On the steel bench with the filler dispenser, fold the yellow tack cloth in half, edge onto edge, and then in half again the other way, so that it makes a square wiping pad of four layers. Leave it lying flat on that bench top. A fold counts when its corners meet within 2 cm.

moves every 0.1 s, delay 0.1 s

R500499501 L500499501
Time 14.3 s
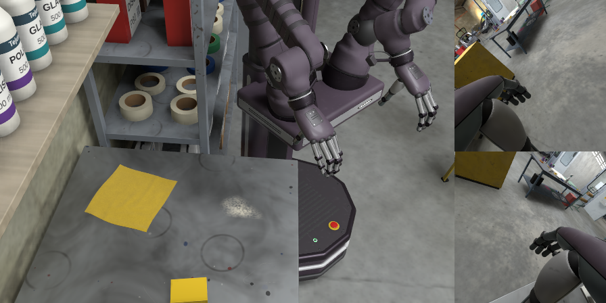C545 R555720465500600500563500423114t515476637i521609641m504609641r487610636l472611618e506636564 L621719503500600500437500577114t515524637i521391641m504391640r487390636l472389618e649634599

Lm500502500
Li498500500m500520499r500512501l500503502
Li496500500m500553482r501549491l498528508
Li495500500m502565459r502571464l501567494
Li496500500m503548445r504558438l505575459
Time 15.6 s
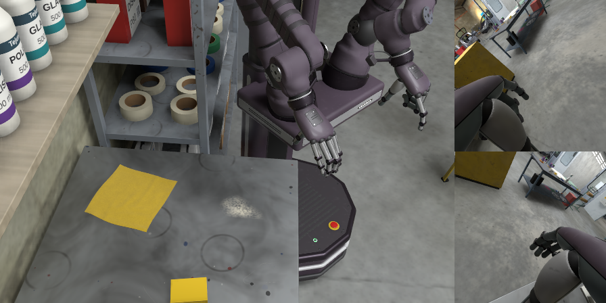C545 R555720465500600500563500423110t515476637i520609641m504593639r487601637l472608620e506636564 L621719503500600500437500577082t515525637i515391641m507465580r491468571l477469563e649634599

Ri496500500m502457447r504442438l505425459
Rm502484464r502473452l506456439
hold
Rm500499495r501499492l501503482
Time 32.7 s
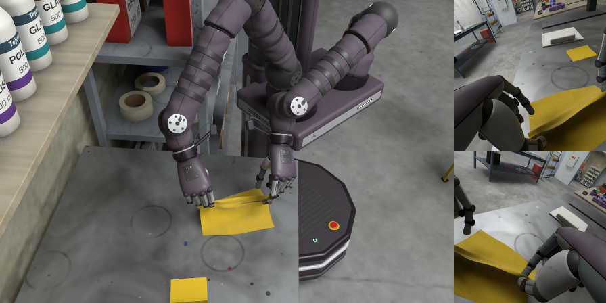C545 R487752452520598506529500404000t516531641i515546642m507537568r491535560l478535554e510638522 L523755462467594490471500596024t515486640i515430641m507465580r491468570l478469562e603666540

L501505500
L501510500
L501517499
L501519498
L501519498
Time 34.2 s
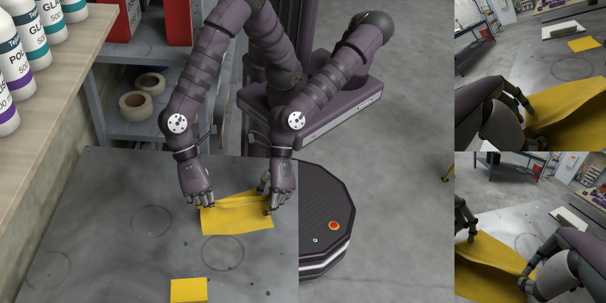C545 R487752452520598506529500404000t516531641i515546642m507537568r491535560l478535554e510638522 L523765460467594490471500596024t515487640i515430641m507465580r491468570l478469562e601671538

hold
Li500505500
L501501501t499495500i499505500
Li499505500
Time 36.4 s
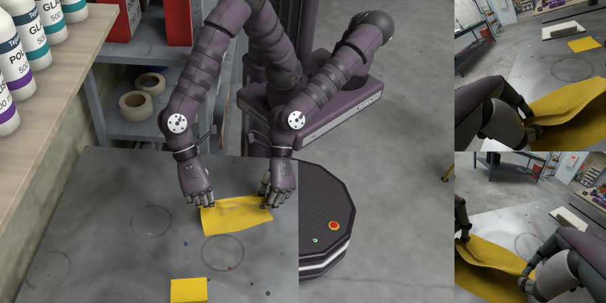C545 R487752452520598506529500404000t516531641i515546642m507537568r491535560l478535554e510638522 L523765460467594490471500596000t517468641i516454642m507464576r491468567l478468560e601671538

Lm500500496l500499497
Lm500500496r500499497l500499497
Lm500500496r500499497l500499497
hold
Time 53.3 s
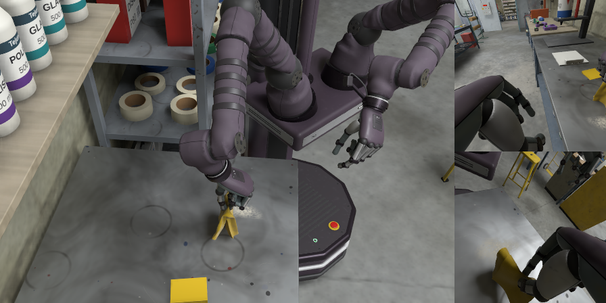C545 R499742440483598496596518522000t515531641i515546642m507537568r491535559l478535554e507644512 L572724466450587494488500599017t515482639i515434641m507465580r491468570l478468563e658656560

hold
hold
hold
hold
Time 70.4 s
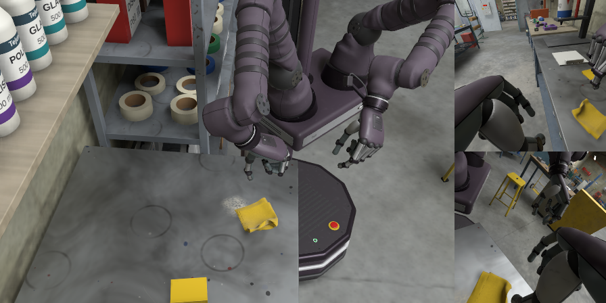C545 R523722450500600500597500522038t515504640i515580641m507535579r491532570l478532563e518635523 L572724466450587494488500599017t515482639i515434641m507465580r491468570l478468563e658657560

done
